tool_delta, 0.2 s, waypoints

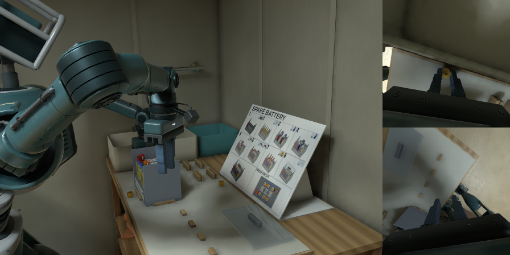R -74 289 813, -2 100 0, -43 -1 -90, 28. L -203 477 1375, -6 99 13, 91 0 42, 20. Base. Camera 1289, -1 23 97, 100 5 0

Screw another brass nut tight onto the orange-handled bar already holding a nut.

R500500500500501501500 L494499475500498484480 B500500500
